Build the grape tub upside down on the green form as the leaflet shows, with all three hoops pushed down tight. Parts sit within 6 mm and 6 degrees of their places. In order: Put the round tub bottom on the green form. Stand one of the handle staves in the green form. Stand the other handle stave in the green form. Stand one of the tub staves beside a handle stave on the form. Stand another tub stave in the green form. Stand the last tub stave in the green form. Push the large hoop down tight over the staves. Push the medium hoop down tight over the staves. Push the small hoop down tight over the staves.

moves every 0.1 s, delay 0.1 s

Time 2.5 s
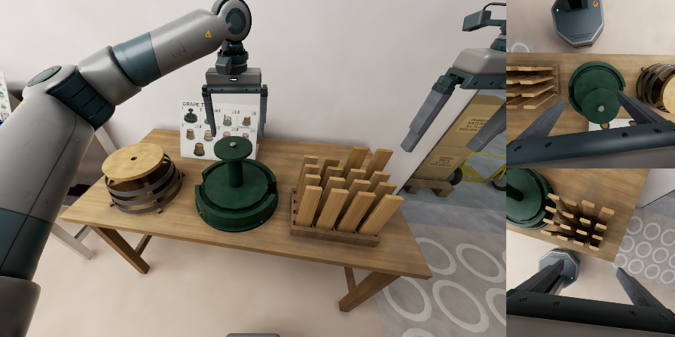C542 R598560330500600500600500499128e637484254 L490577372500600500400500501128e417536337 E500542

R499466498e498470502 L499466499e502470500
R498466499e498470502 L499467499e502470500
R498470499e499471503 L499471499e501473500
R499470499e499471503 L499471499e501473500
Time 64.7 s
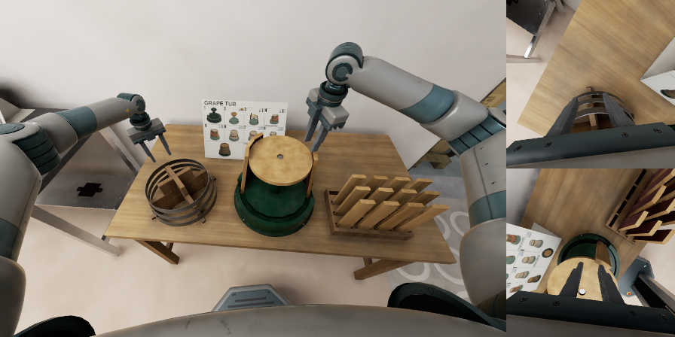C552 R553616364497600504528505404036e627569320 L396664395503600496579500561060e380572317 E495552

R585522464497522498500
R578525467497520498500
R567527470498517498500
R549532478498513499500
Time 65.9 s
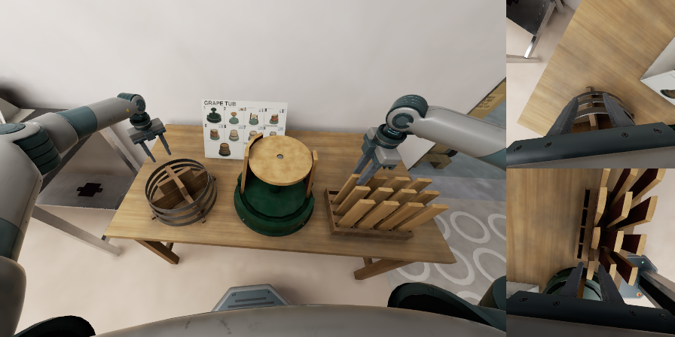C552 R594638347500600500492500400036e654569287 L396664396503600496579500561060e380572317 E495552

hold
hold
hold
R498499499
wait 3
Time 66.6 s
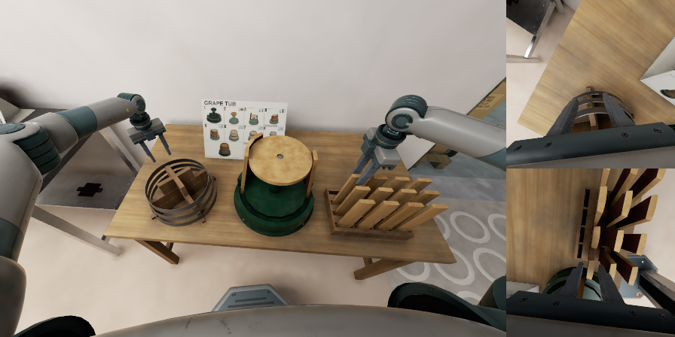C552 R593638347500600500492500400036e654569287 L396664396503600496579500561060e380572317 E495552

hold
R499499499500500500464
hold
hold
hold
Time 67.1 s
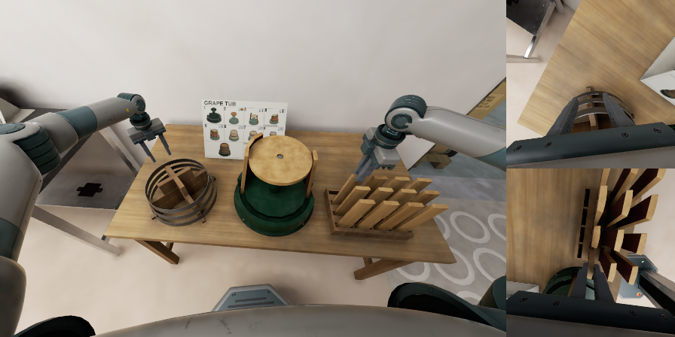C552 R593638347500600500492500400014e654570287 L396664396503600496579500561060e380572317 E495552

R500490499
R500476499
R499461500
R497451501
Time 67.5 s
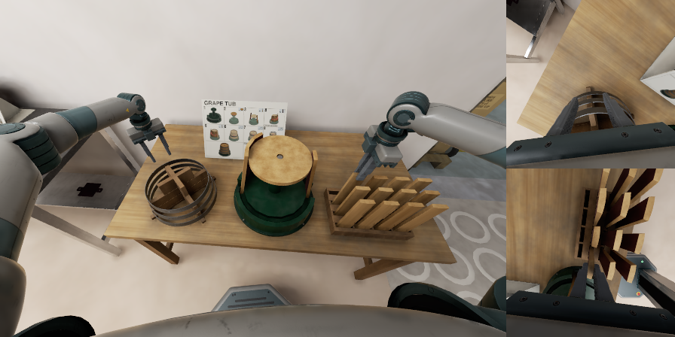C552 R593634347500600500492500400014e654569287 L396664396503600496579500561060e380572317 E495552

R491451509500499500500
R483458524500496500500
R474468537500487499500
R467477546501474499500
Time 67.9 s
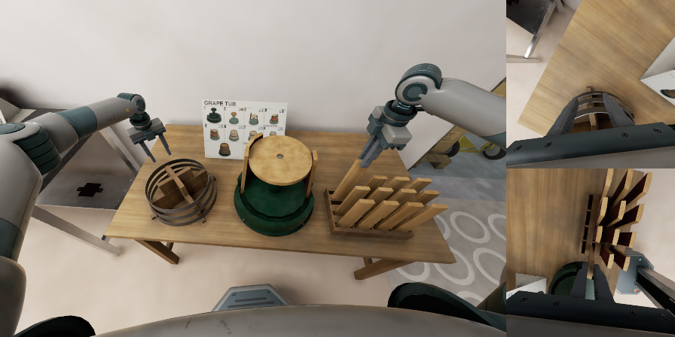C552 R590620352500600499495499400014e652566292 L396664396503600496579500561060e380572318 E495552

R464484548501461498500
R464489547502453498500
R465491546501450498500e461489546
R466492545501448497500e460487543
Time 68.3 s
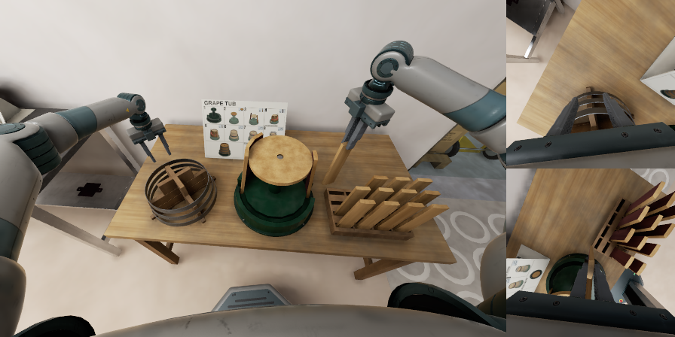C552 R579616367502600500535499406014e641567307 L396664396503600496579500561060e380572317 E495552

R466492544501448497500e459485541
R465492543501447497500
R465494542500447498500
R464495541500447498500
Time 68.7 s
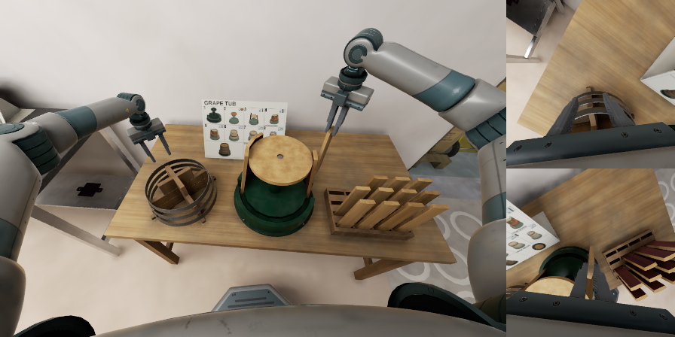C552 R569614381504600502581498441014e628562320 L396664396503600496579500561060e380571317 E495552

R463496540500448498500
R462497538501448499500
R461498535501447499500
R459498532500447499500e454493524
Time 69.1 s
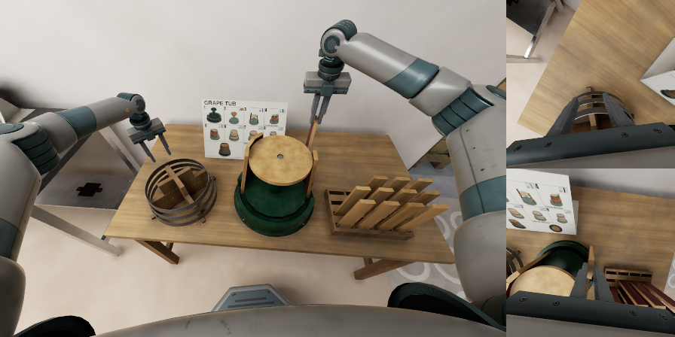C552 R557613394504600503600496494014e615560330 L396664395503600496579500561060e380571317 E495552

R457499527500447499500e453492523
R454499524500447499500e454491520
R453498519501447499500
R451498514501447499500
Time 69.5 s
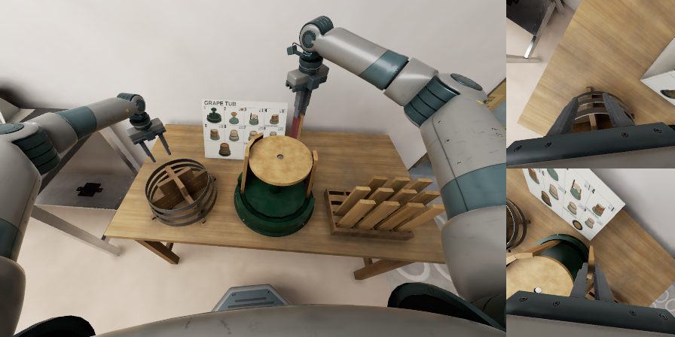C552 R543613404503600504586496551014e601558338 L396664395503600496579500561060e380571317 E495552

R450498509501447499500
R449498505500447499500
R450499500500448499500
R451499494501448499500
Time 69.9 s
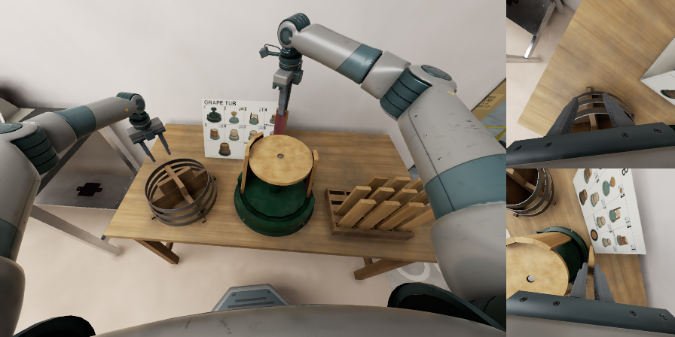C552 R528612407501600505544495590014e588556342 L396663395503600496579500561060e380571317 E495552

R458502486501450499500e475500505
R469505475501453499500e490502502
R482506471500461499500
R492507471500471500500
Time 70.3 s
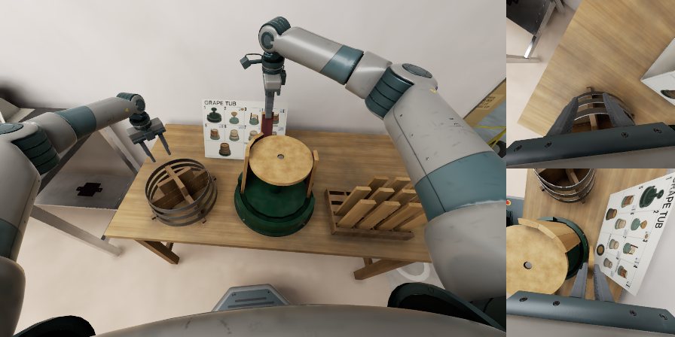C552 R515614403500600506491494599014e580556344 L397664395504600496579500561060e380571317 E495552

R498505479500481500500
R501502487
hold
hold
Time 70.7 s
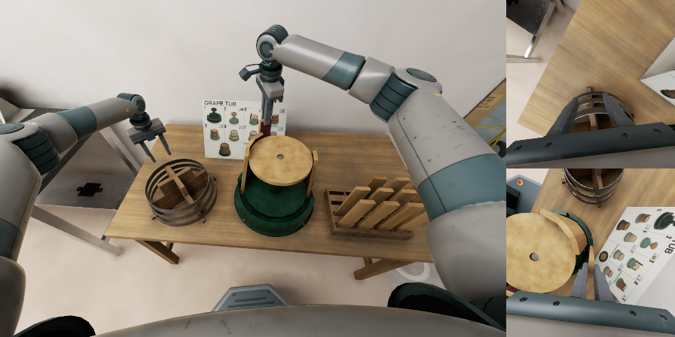C552 R513616397498600506470494595014e583558343 L396664395503600496579500561060e380572317 E495552

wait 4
R502499499
hold
hold
R502499498
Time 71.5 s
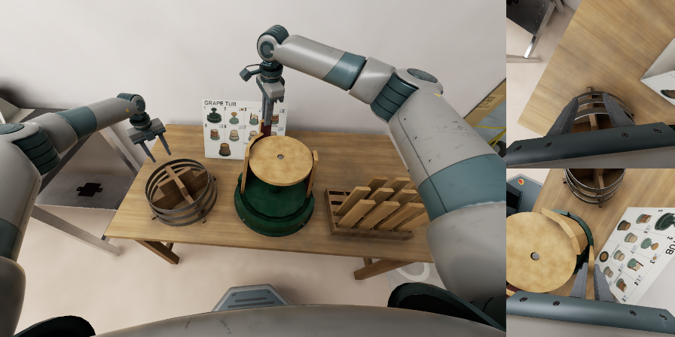C552 R514616397498600506470494595014e584558343 L396664395503600496579500561060e380572317 E495552

hold
hold
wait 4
R503499494
R505501490499499501500
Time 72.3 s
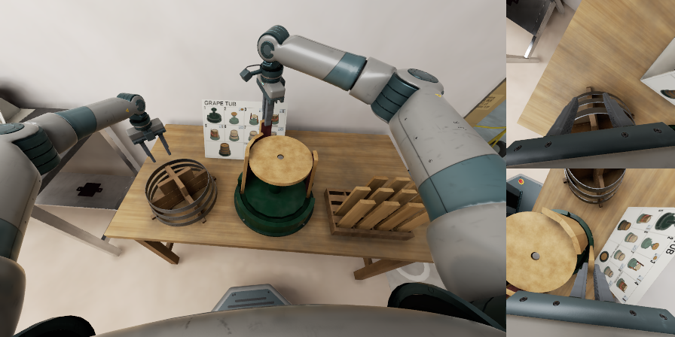C552 R514616396498600506470494595014e584558343 L396664395503600496579500561060e380572317 E495552

R506503486
R506506486500500501500
R505510488
R504513490501500501500
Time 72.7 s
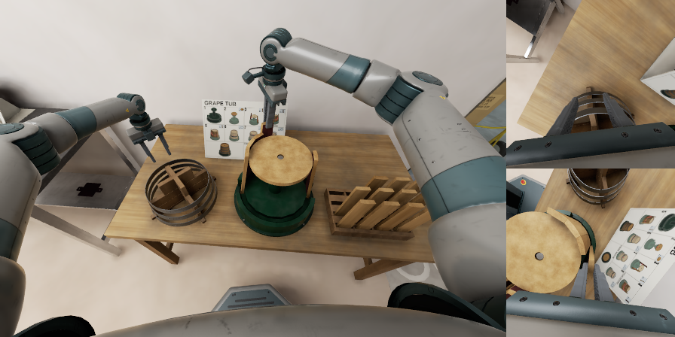C552 R515617393498600505469494595014e587559342 L396664395503600496579500561060e380572317 E495552

R502513491502500501500
R502511492
R501509492502500501500
R501506493502500501500
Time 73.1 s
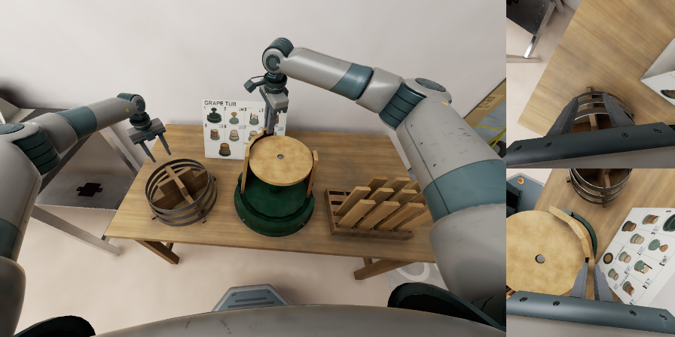C552 R516622391497600507469492595014e590562341 L396664395503600496579500561060e380572317 E495552

hold
hold
hold
R500499498
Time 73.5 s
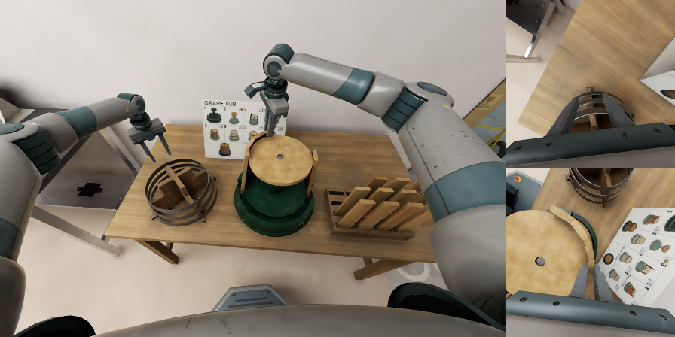C552 R516623389496600509469490595014e592564341 L396664395503600496579500561060e380572317 E495552

hold
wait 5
R500500498500500500522
hold
hold
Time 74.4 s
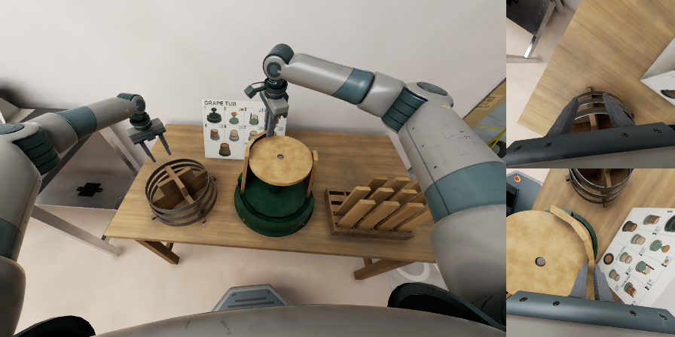C552 R516623389496600509470490595016e592564341 L396664395503600496579500561060e380572317 E495552

R501499499
R502492498
R502480497
R509474493
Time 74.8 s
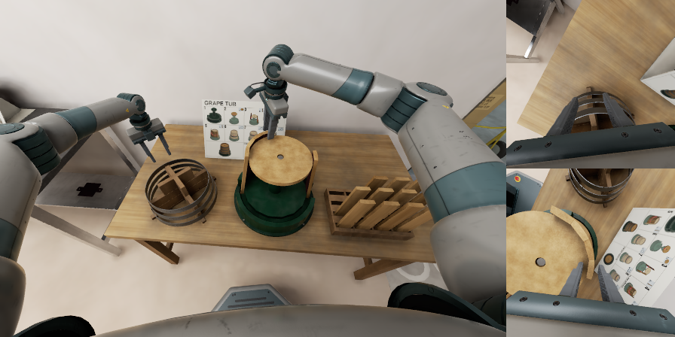C552 R516623389497600509469490595036e592564341 L396664395503600496579500561060e380572317 E495552

R521476488500502500500
R538483481499504500500e535491488
R555490474498507500500
R570496468497508500500
